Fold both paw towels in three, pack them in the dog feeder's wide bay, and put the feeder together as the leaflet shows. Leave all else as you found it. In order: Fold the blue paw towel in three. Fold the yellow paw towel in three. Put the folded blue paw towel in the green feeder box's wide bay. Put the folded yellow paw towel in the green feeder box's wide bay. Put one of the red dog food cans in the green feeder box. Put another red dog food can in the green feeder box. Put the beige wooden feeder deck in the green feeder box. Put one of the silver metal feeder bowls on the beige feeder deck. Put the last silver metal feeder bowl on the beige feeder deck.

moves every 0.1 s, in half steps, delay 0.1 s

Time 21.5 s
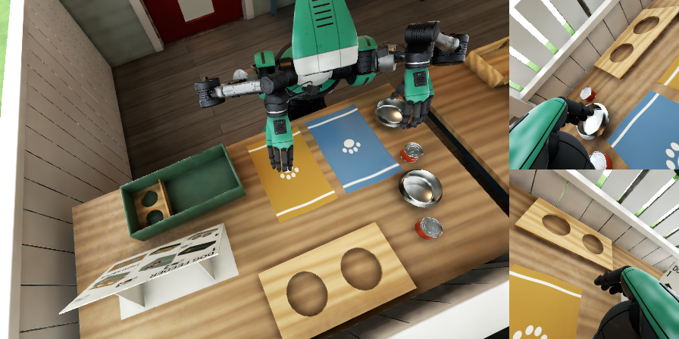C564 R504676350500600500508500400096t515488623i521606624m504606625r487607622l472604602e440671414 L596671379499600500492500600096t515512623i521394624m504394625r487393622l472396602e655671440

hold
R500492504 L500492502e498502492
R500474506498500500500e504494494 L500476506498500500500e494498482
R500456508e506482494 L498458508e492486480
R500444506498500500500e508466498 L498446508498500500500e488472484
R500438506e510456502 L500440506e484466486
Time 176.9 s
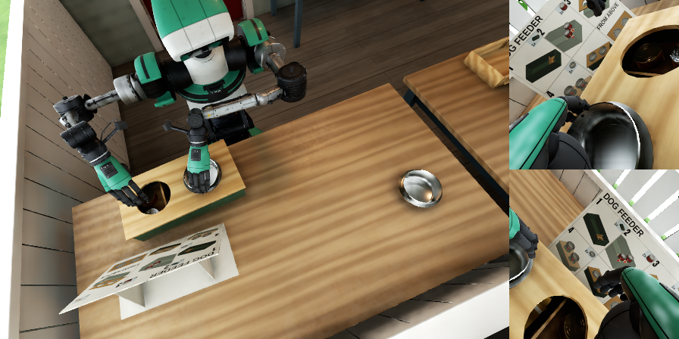C564 R384678328500600500557500418091t515494624i521599625m504600626r488600621l473596606e316667400 L428702347499600498515502599096t516521618i521385619m504386622r488391621l472394601e513656402

hold
L500506500t498481506i499514505m501512503r501507502
Lt499494502i500505502m500504501r500502501
Lt500500499i500499500m500499500r500499500
Lt500501499i500498499m500498499r500498499l500499499
Lt499501499i500498498m500498498r500498498l500497498
Lt499502499i500499498m500498498r500498498
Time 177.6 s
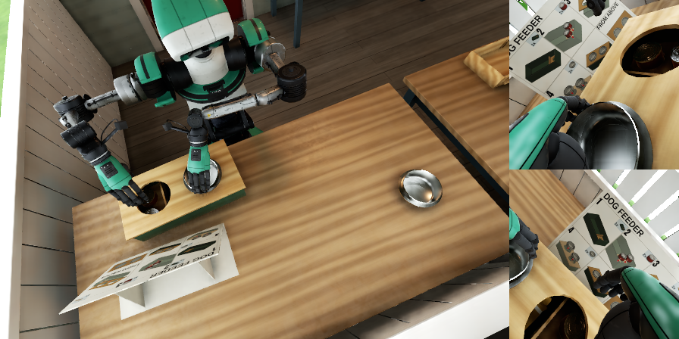C564 R384678328500600500557500418091t515494624i521599625m504600626r488600621l473596606e316667400 L428703348500600498515502599096t516524617i522382617m504384621r487388620l472393601e513656402

Lt500505496i500495496m500494494r500494495l500493495
Lt498510492i500490492m500489491r500485489l498486487
Lt497509490m500490492r500488491
Lt499505494i499496496m500494495r500492493
Lt501501499r500496496
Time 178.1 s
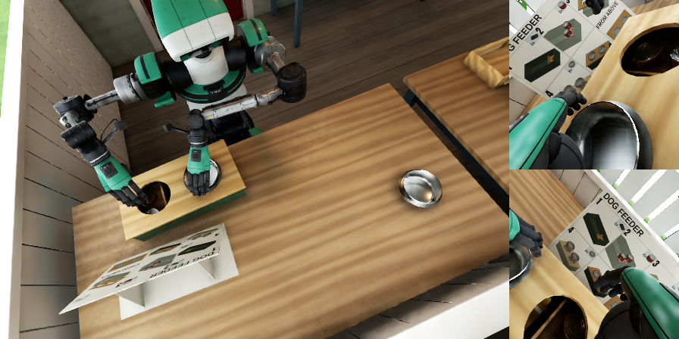C564 R384678327500600500557500418091t515494624i521599625m504600626r488600621l473596606e316667400 L428703347500600498515502599096t513535607i521373609m504373611r487375609l471380590e513656402

Lt502499502l500497496
L500494502
L502474500
L508454502
L536454513500494500500e528474519
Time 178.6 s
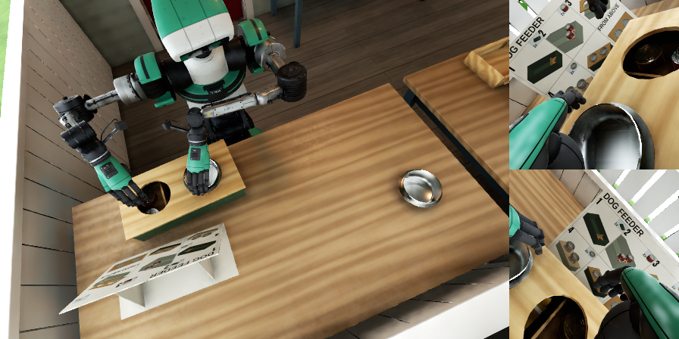C564 R384678327500600500557500418091t515494624i521599625m504600626r488600621l473596606e316667400 L428698347500600498515502599096t515533609i521373609m504372611r487372607l471380589e513654403

L567466524500488500500
L589482532500486500500
L601500534502486500500
L603506534502484500500e579508554
L603506534502484500500e575504562
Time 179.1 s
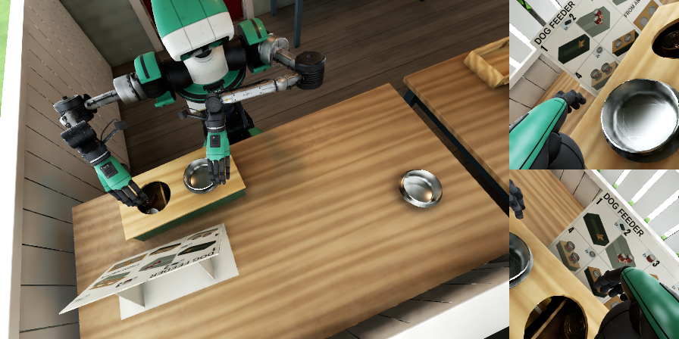C564 R384678327500600500557500418091t515494624i521599625m504600626r488600621l473596606e316667400 L451694355499600497502503600096t515533609i521373609m504372611r487372607l471380589e532653414

L601506536502484498500
L603506536502484498500i500499500l499497497
L603508536502484500500
L603508536502484500500
L603506534502486498500e552514589
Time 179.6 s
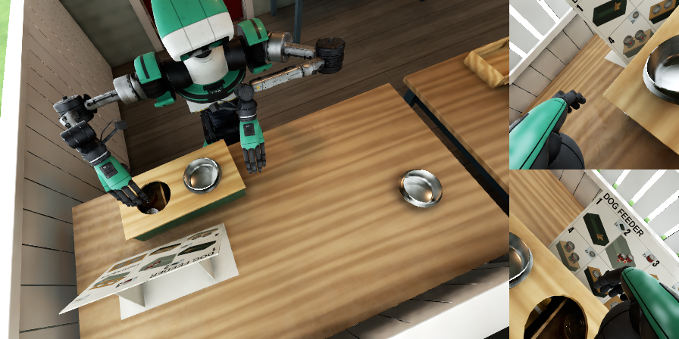C564 R384678327500600500557500418091t515494624i521599625m504600626r488600621l473596606e316667400 L479696365500600498488502599096t515533609i521372609m504372611r487372607l470377586e550657434

L601504534500486498500e544514593
L601506536500484500500e536516597
L601506536502484500500
L601506534502484500500
L601506534502484500500t500501499m500499499r500499500
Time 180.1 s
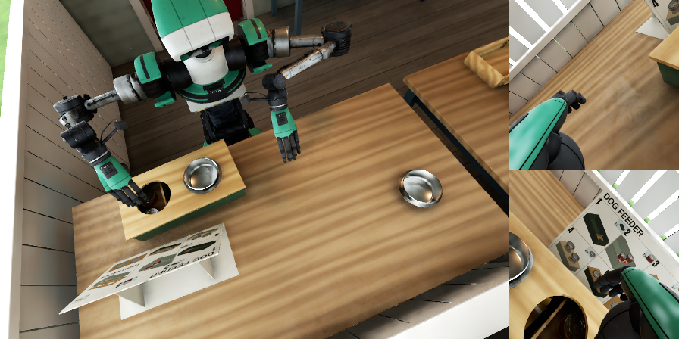C564 R384678327500600500557500418091t515494624i521599625m504600626r488600621l473596606e316667400 L506698374500600498474502596096t515533609i521372609m504372611r487372607l470377586e559662461

L601506534502484500500
L601504534500484498500
L601504534500484498500
L601506534500484500500
L601506532500484500500
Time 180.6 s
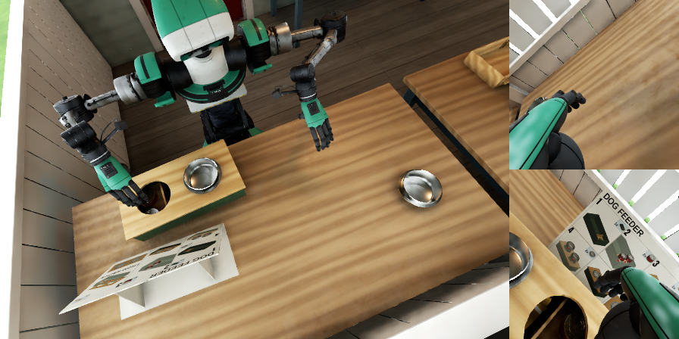C564 R384678327500600500557500418091t515494624i521599625m504600626r488600621l473596606e316667400 L534699383500600498460502592096t515534608i521372609m504371610r487371607l470377586e558668484

L601506532500484498500
L601504534500484498500
L601504534500484500500i500500499r500500499l500499499
L601506534500484500500e487512538
L601506534500484500500e489514530
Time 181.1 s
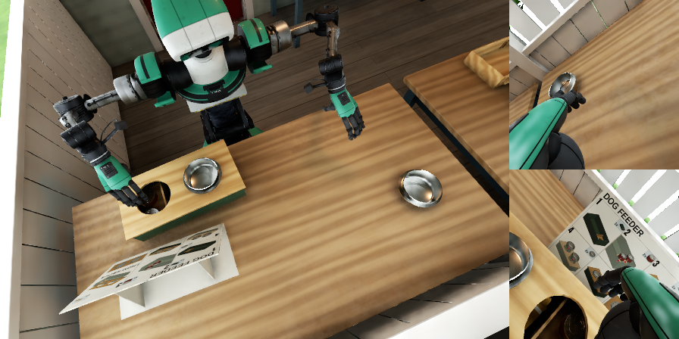C564 R384678327500600500557500418091t515494624i521599625m504600626r488600621l473596606e316667400 L561701392501600498447502585096t515534608i521373609m504371610r487371606l470376585e554671498

L603506534500484500500e489510524
L603504534500484498500e492504518
L601506534502484498500e494502512
L601506534500484500500e498502506
L601506532500484500500e500502502
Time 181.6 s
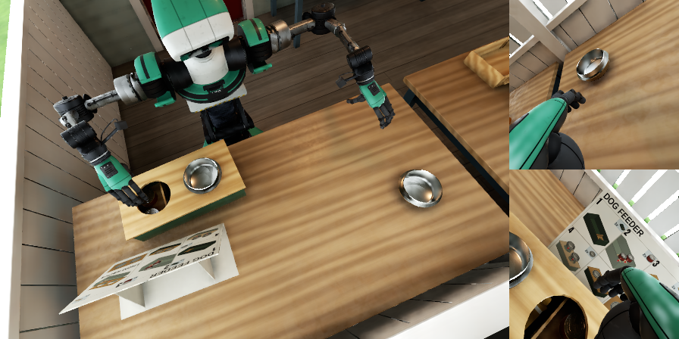C564 R384678327500600500557500418091t515494624i521599625m504600626r488600621l473596606e316667400 L589702401500600499435501576096t515534608i521372608m504371610r487371606l470376585e552672502

L601504534500484498500t500501499i500499500
L601506534500484498500
L601504534500484498500
L601504532500484498500
L601504532500486498500
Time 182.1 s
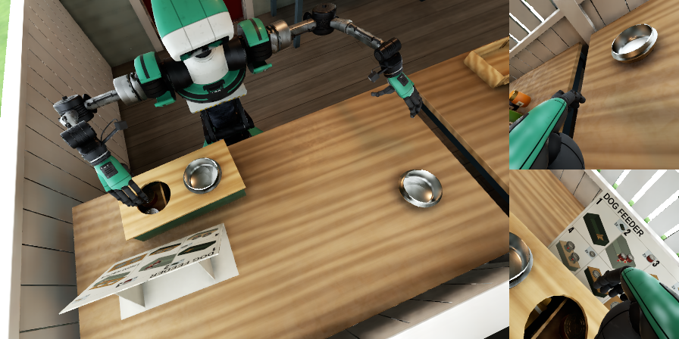C564 R384678327500600500557500418091t515494624i521599625m504600626r488600621l473596606e316666401 L616704411501600499425501566096t515535607i521371608m504371610r487371606l470376585e554671499

L601506534500484498500
L601504532500484498500
L601504532500484498500
L597504530500486498500m500499499r500499500
L581502526500488496500
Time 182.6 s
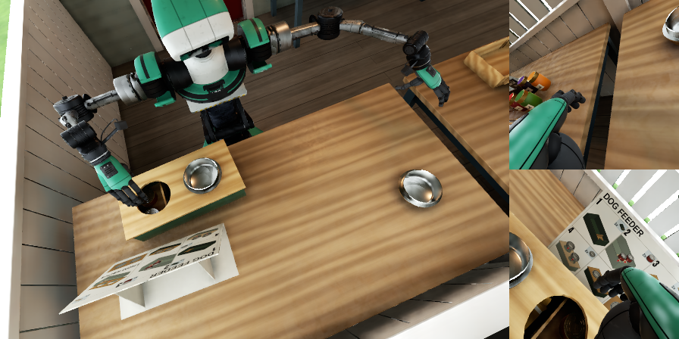C564 R384678327500600500557500418091t515494624i521599625m504600626r488600621l473596606e316666401 L641705419500600499417501556096t515535607i521371608m504371610r487371606l470376585e557669490

L562502517500490496500
L534500509500494498500
hold
hold
hold
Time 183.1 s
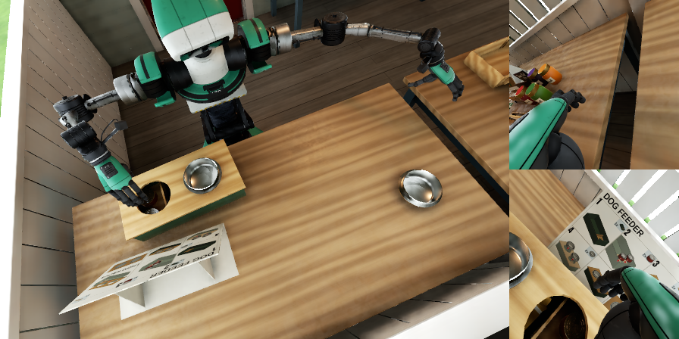C564 R384678327500600500557500418091t515494624i521599625m504600626r488600621l473596606e316666401 L652706422501600499414501551096t515535607i521371608m504370609r487370606l470376585e559668479

B500500499
B501502491
B504504477
L500500498 B506506461
B508508448
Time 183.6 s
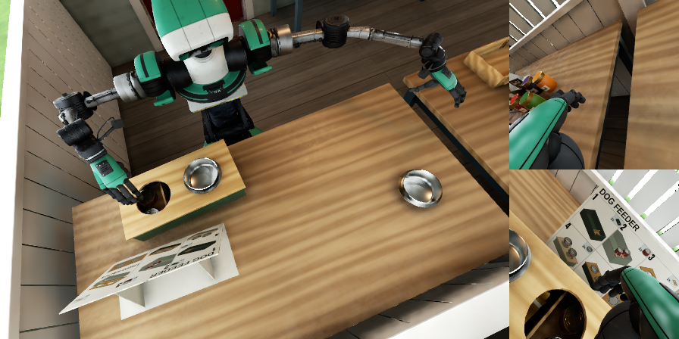C564 R376678330500600500551500414091t515494624i521599625m504600626r488600621l473596606e314666407 L650706407501600499417502556096t515535607i521371608m504370609r487370606l470376585e561668470

B510510437
B511511431
B511512430
B510511433
B509510440
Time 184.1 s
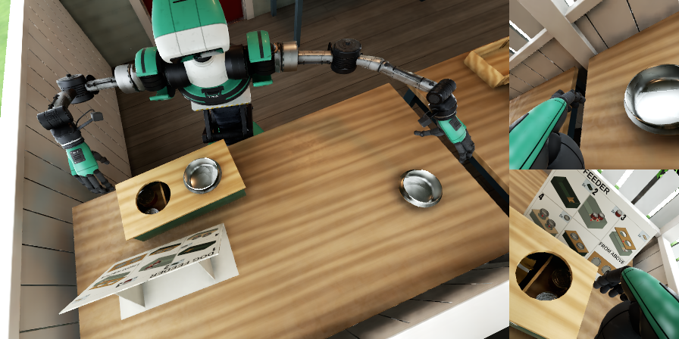C564 R351678343500600500529500404091t515494624i521599625m504600626r488600621l473596606e309666433 L635706351501600499433502575096t515535607i521371608m504370609r487370606l470376585e564668434

B508508451
B505506466
B502503483
hold
hold
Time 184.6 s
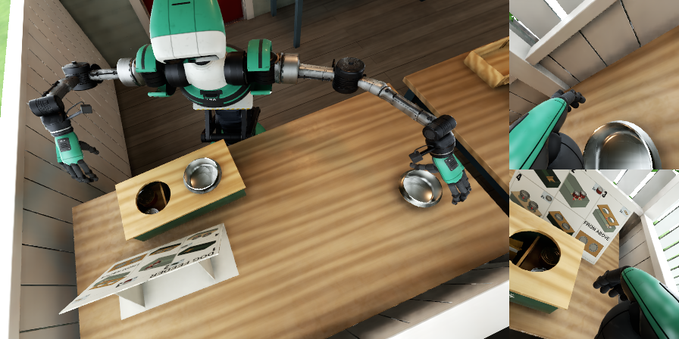C564 R341678350500600500519500402091t515494624i521599625m504600626r488600621l473596606e309666444 L624706328501600499442501581096t515535607i521371608m504370609r487370606l470376585e563668418

hold
hold
hold
hold
hold
hold
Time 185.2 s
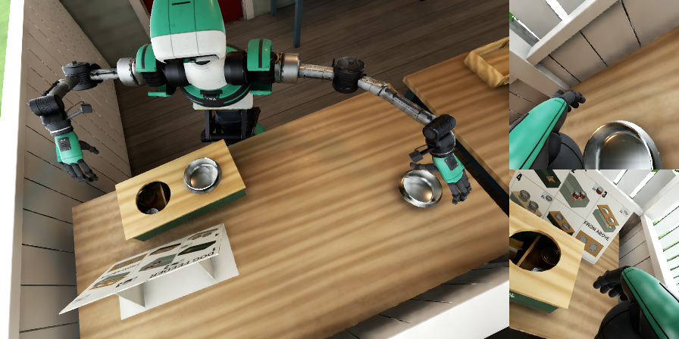C564 R341678350500600500519500402091t515494624i521599625m504600626r488600621l473596606e309666444 L624706329501600499442502581096t515535607i521371608m504370609r487370606l470376585e563668418

hold
L500514510
L502532518500498500500
L502552516
L500562508
L500556504
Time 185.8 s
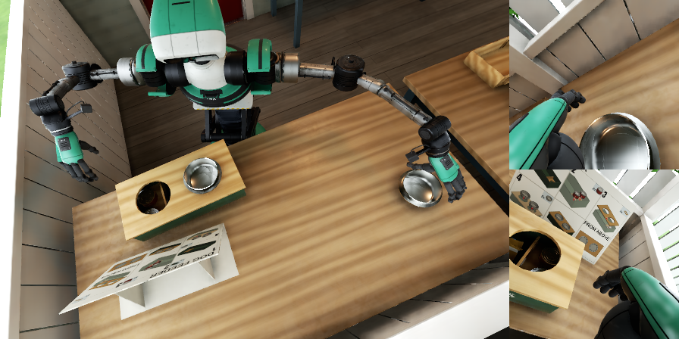C564 R341678350500600500519500402091t515494624i521599625m504600626r488600621l473596606e309666444 L625712331501600499441502581096t515535607i521371608m504370609r487370606l470376585e564669422

L500542502
L500522500
L500508500
hold
Lt500498503i500504503m500503503r500504503l501503503
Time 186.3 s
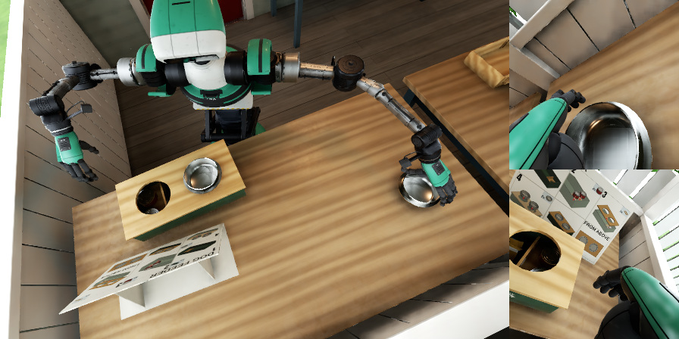C564 R341678350500600500519500402091t515494624i521599625m504600626r488600621l473596606e309666444 L625722331501600499441502581096t515535607i521371608m504370609r487370606l470376585e564671423

Lt500495505i500506505m500505505r500506505l501505505
Li500506505r500506505
Lt501496503i500505504m500506504r500505504
Lt501497502i500506504m500506504r500506504l501501502
Li500506504m500506504r500506504
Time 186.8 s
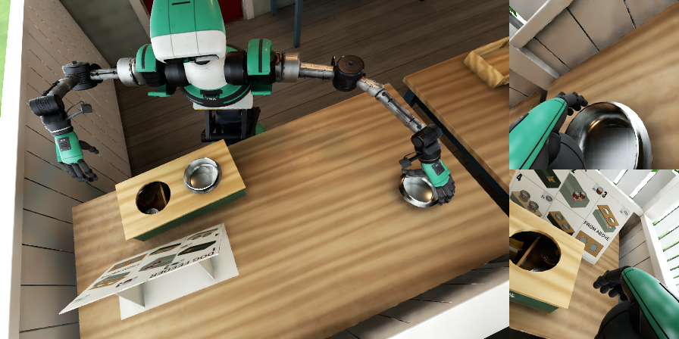C564 R341678350500600500519500402091t515494624i521599625m504600626r488600621l473596606e309666444 L625722331501600499441502581096t515530612i521378614m504377615r487377612l471381590e564671423

Lt500497502i500505504m500505504r500505504l501502502
Lt500497502i500504503m500505504r500505503l501504504
Lt499497502i500505503m500505503r500505503l500504504
Lt500501499i501500500m500506503r500505503l500504504
Lm500506503r500504503l500505504
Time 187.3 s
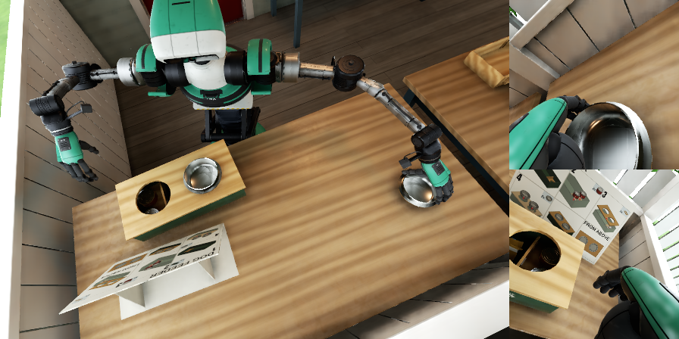C564 R341678350500600500519500402091t515494624i521599625m504600626r488600621l473596606e309666444 L625722331501600498441502581096t515527615i521384618m504385620r487386617l472385594e564671423

L500500502t500489505i500507503m500503501r500504503l500508506
Lt500476509i499515505m500506500
Lm500506500
Lt500477507i499515505m500508501r500502501l500502502
Lt500477507i500516506m500510503
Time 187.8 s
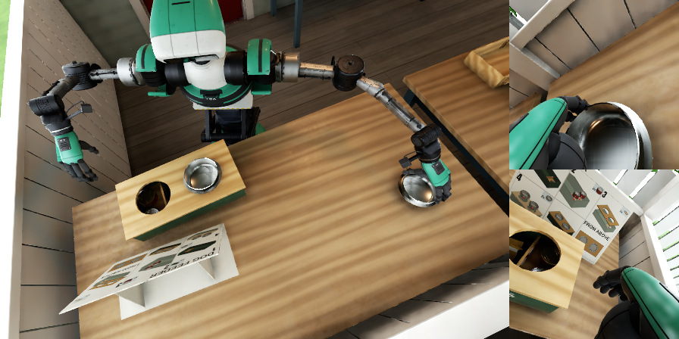C564 R341678350500600500519500402091t515494624i521599625m504600626r488600621l473596606e309666444 L625722332501600499441502581096t515523617i521385619m504385620r487390620l472393601e564671423

Li499517506r500506502
Lt500477506i499519506m501511502
Lt499476506m501511502
Lt499474506i499520506m501512502r501504501
L500500498
L500496498t499473506i499521506r501505501
L500482498t498472506i499522506m501513502
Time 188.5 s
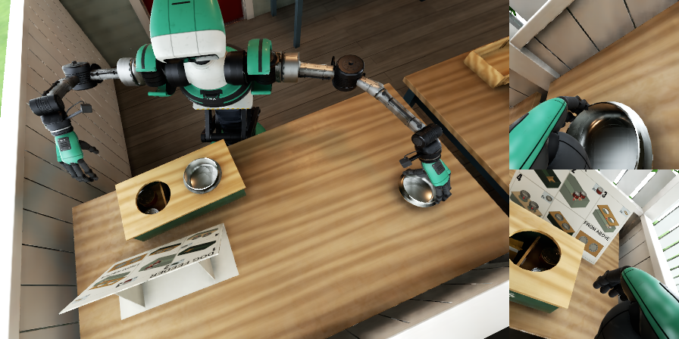C564 R341678350500600500519500402091t515494624i521599625m504600626r488600621l473596606e309666444 L625721332501600499441501581096t517521618i521385619m504385621r487391621l472396602e564671423

L498464500t498471507i499523507r500506502
L492438502
L482418502500502500500
L466410499500504500500t497470506r501504501
L452408499500506500500
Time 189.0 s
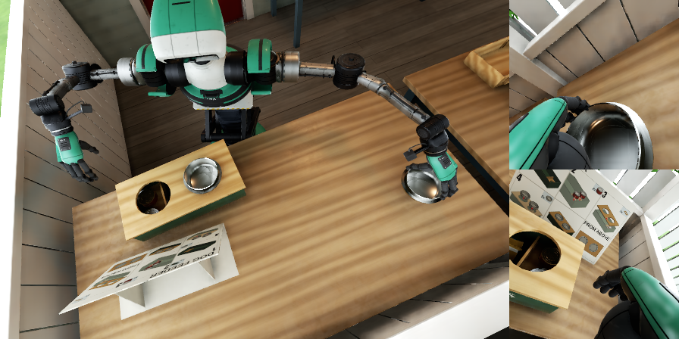C564 R341678350500600500519500402091t515494624i521599625m504600626r488600621l473596606e309666444 L621705331501600498442502582096t516522618i521385619m504386621r487392621l472396602e564669425

L440412499500508500500
L432416498500510500500t496472506r500506502
L420428498500512500500
L412438498500512500500
L404454500502512500500
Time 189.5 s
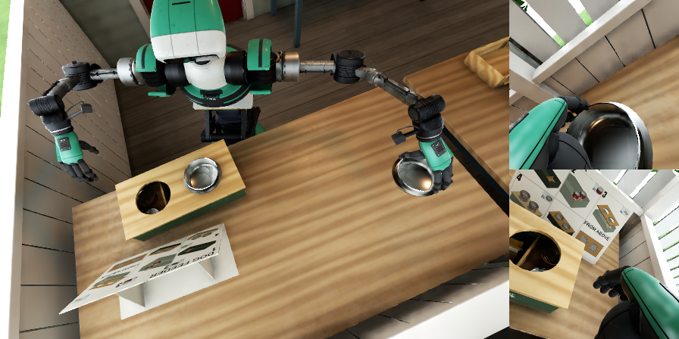C564 R341678350500600500519500402091t515494624i521599625m504600626r488600621l473596606e309666444 L602685331502600498450503586096t516521619i522385619m504385621r487391621l472396602e565668429

L398466498502514502500
L394482498500516502500
L392492498500516502500
L390498499502514502500t496473506i499524507m501514503r501505501
L390500497502514502500
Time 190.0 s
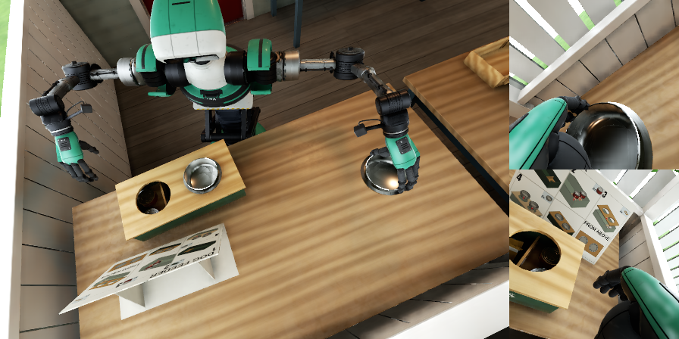C564 R341678350500600500519500402091t515494624i521599625m504600626r488600621l473596606e309666444 L577680331501600498460503592096t515521619i522385619m504385621r487391621l472396602e565668431

L390500497500516502500
L390500497500516502500t497474506r501508502
L392500498502514502500
L392500498502514500500
L392498500500516500500
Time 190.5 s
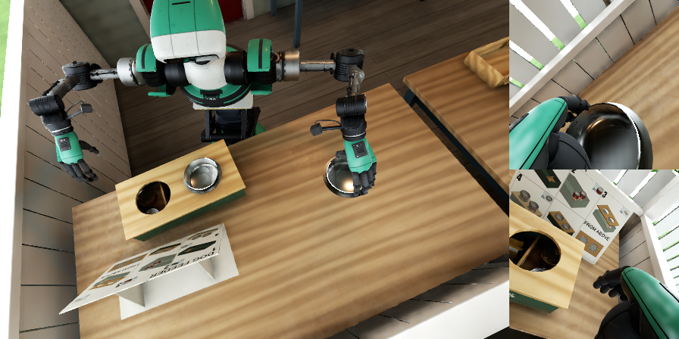C564 R341678350500600500519500402091t515494624i521599625m504600626r488600621l473596606e309666444 L545680330501600498473502596096t514522618i522385619m504386621r488391621l472396602e565667428

L392498500500516502500
L394498498500514502500
Re498500500 L394500498500514500500t498475506r500507502e489486458
L394498498500514500500
L394494500500514502500
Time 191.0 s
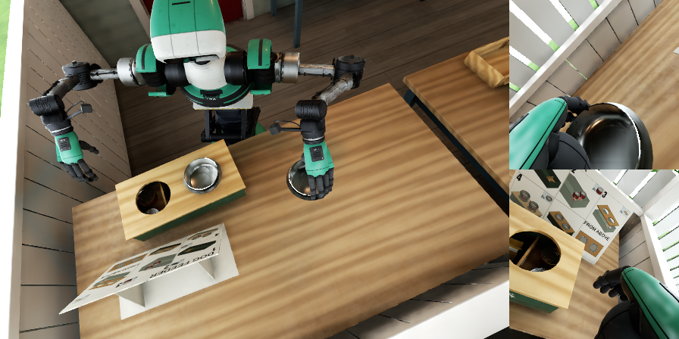C564 R341678350500600500519501402091t515494624i521599625m504600626r488600621l473596606e309666444 L516680329501600498487502599096t515522618i522385619m504386621r487391621l472396602e562664417

L392500500502516502500
L394500498500516500500
L394498498500514500500
L394498498500514500500e465480439
L394498498500514500500t498476505m502514502r501508502e461478441
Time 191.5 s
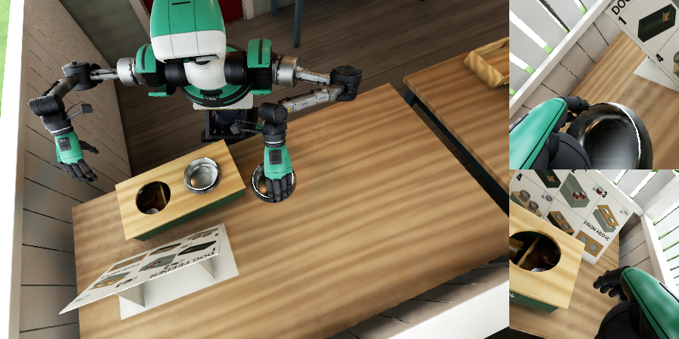C564 R341678350500600500519500402091t515494624i521599625m504600626r488600621l473596606e309666444 L487680328500600499500501600096t515522618i522385619m504386621r487391621l472396602e554660400

L394498500498514500500e453482439
L394498500498514502500e449484441
L394498498500514502500e441484441
L394498498500514500500e435482443
L394498498500516500500e431484446
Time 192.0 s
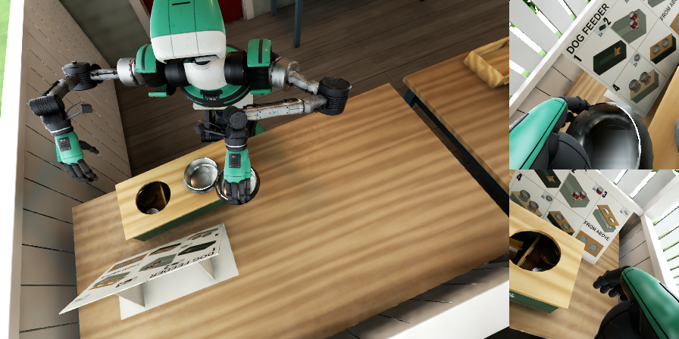C564 R341678350500600500519500402091t515494624i521599625m504600626r488600621l473596606e309666444 L459680328500600499513501599096t516522618i522385619m504386621r488391621l472396602e539655384

L394498500500516502500t497478505i498524506e431488452
L394496500498514502500e423484456
L394498500498514500500
L394500498498514500500
L394506498500514502500
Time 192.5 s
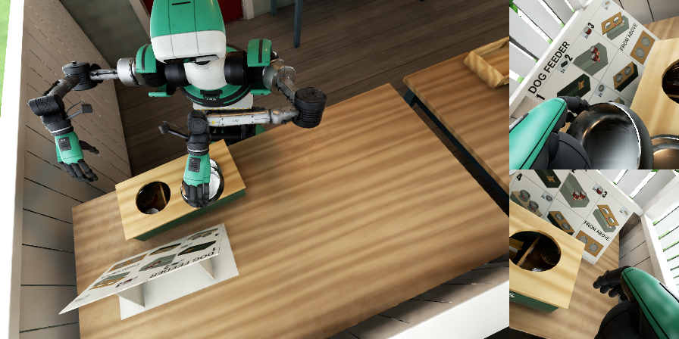C564 R341678350500600500519500402091t515494624i521599625m504600626r488600621l473596606e309667444 L430680327500600499527501596096t516522618i522386619m504386621r488392621l472396602e518652372

L396512498500514502500e417496476
L400520498498514500500e420498482
L404524498498514500500e424506486
L420528500498510502500e436508491
L442522499498508502500e454508495
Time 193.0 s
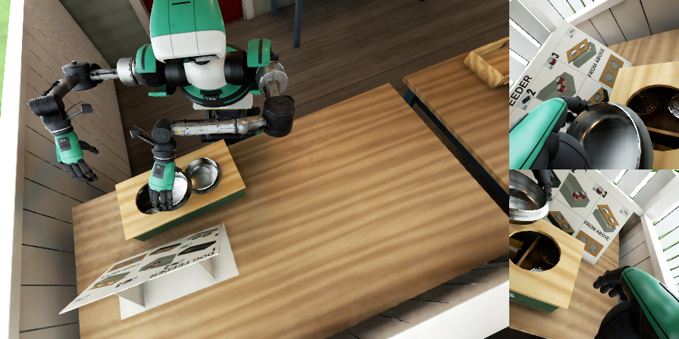C564 R341678350500600500519500402091t515494624i521599625m504600626r488600621l473596606e309666444 L404686327500600499538501592096t516522618i522386619m504386621r488392621l472396602e497652367

L472512499
L492502500
hold
hold
L474500503
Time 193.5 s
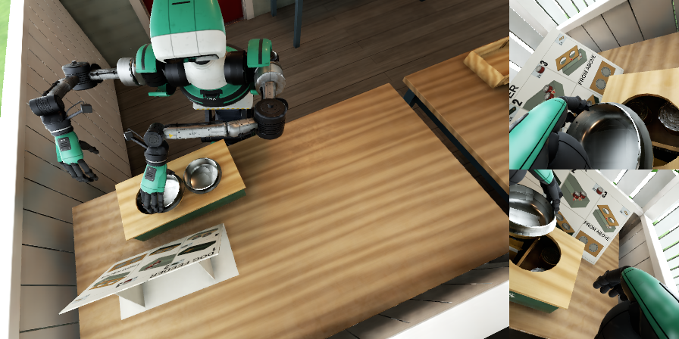C564 R341678350500600500519500402091t515494624i521599625m504600626r488600621l473596606e309666444 L400688327500600498540502592096t516522618i522386619m504386621r488392621l472396602e494653367

L444502507
L422510510
L418518512m501514503r500509503
L446534509e452508507
L480544504
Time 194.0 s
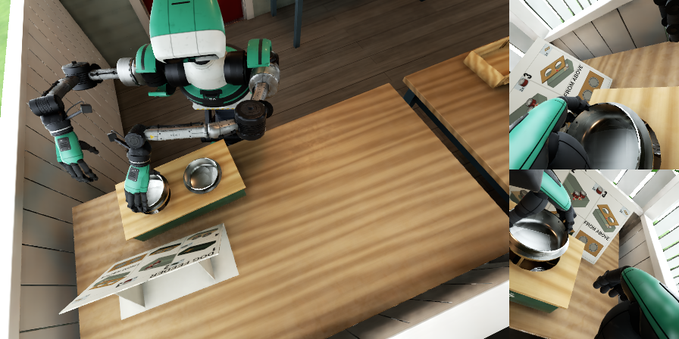C564 R341678350500600500519500402091t515494624i521599625m504600626r488600621l473596606e309666444 L383692329500600499540501592096t516522618i522386619m504386621r487392621l472396602e477655368

L500542500r501505501
L502536500
L500530500
L500528500i498524506r501507502
L500518500
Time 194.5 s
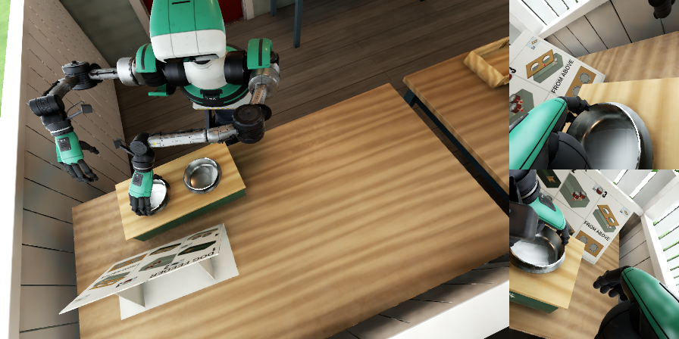C564 R341678350500600500519500402091t515494624i521599625m504600626r488600621l473596606e309666444 L382702329500600498540502592096t516522618i521386619m504386622r487392621l472396602e478659367

hold
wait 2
Lt498488504i499512504m501507501r500503501l500499500
Lt501500500i500500501m500500501r500500501
Lt500501499i500499499m500499499r500499499
Lt500502499i500499499m500499499r500499499l500499499
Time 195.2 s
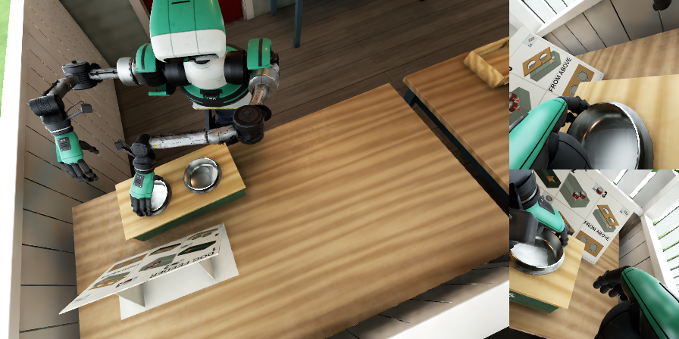C564 R341678350500600500519500402091t515494624i521599625m504600626r488600621l473596606e309666444 L382703329500600499540501592096t516524617i521383619m504385622r487390621l472395602e478660367

Lt497501499i500499499m500498498r500498498l500498499
Lt499502498i500498498m500498498r500497498l500497498
Lt499507495i500492494m500492493r501492494l500489491
L502500500t499510489i500489490m500489491r500484488l499485487
Lt500507492i500492493
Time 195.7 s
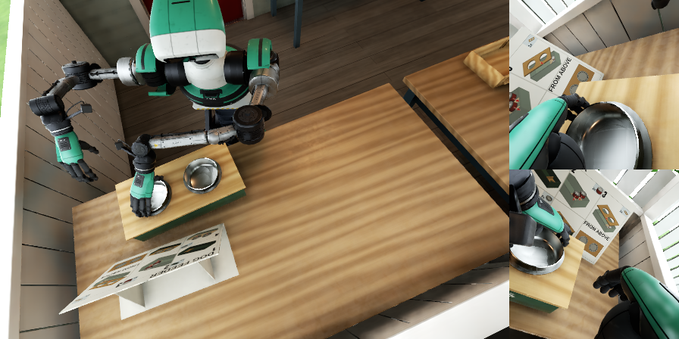C564 R341678350500600500519500402091t515494624i521599625m504600626r488600621l473596606e309666444 L382703329499600498540502592096t515532612i522376612m504377614r488382615l472387596e478660367

Lt500502496i500497497r500491493
Lt500499501m500499499r500496497l499496495
hold
L500484500
L500460502
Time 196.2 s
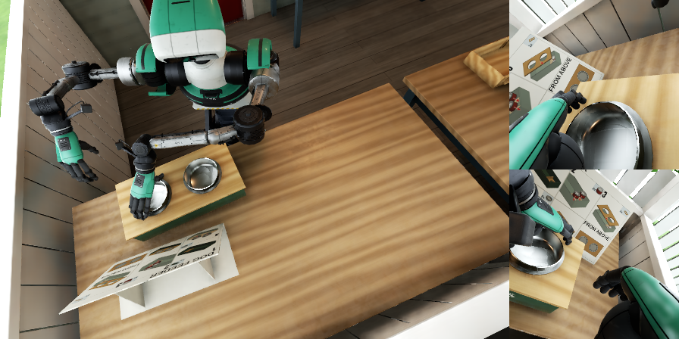C564 R341678350500600500519500402091t515494624i521599625m504600626r488600621l473596606e309666444 L383702329499600498540502592096t515533609i522373609m504372611r487372607l471380589e478659367

L514444514
L535440537e536468499
L557444555e560462499
L568454570
L574460574
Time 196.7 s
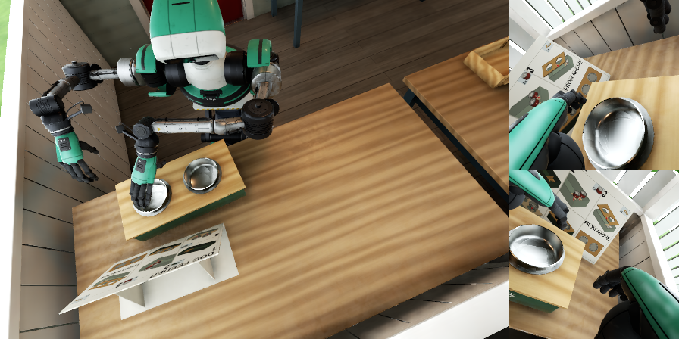C564 R341678350500600500519500402091t515494624i521599625m504600626r488600621l473596606e309666444 L393688339499600497540503592096t515533609i522373609m504372611r487372607l471380589e489651367

L574466576
L566470568
L555476555
L537484537
hold
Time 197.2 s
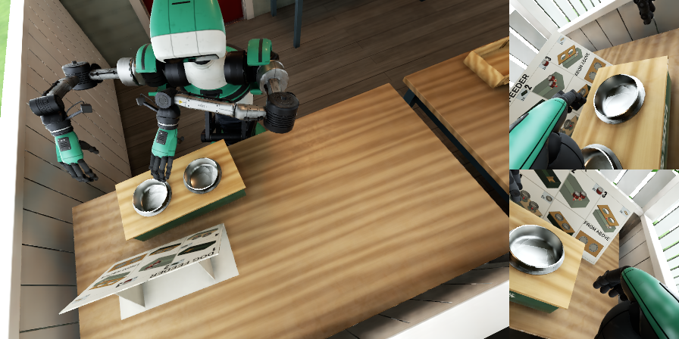C564 R341678350500600500519500402091t515494624i521599625m504600626r488600621l473596606e309666444 L409681355499600497540503592096t515533609i522373609m504372611r487372607l471380589e503649369

L502498504
hold
hold
hold
hold
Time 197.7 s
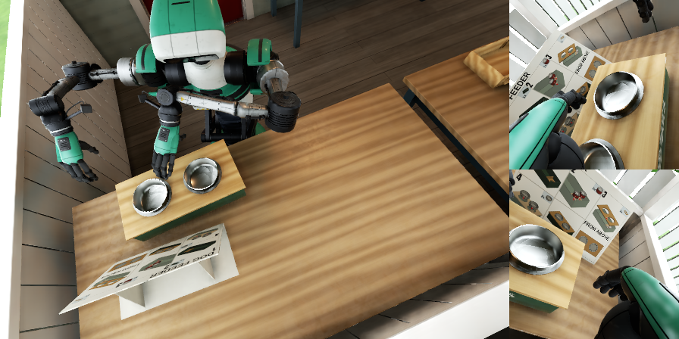C564 R341678350500600500519500402091t515494624i521599625m504600626r488600621l473596606e309666444 L409680355499600498540502592096t515533609i522373609m504372611r487372607l471379589e503649369

hold
hold
hold
hold
hold
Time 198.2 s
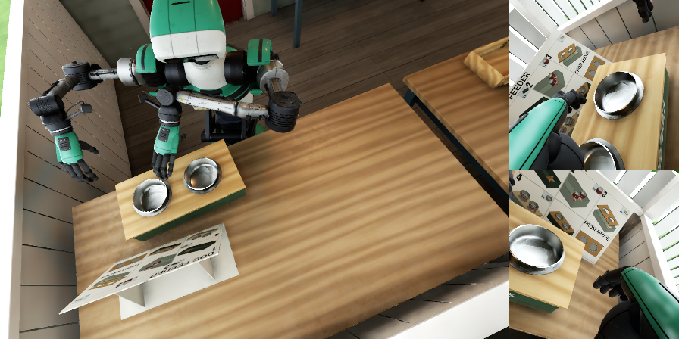C564 R341678350500600500519500402091t515494624i521599625m504600626r488600621l473596606e309666444 L409681355500600498540502592096t515533609i522373609m504372611r487372607l471379588e503649369

done
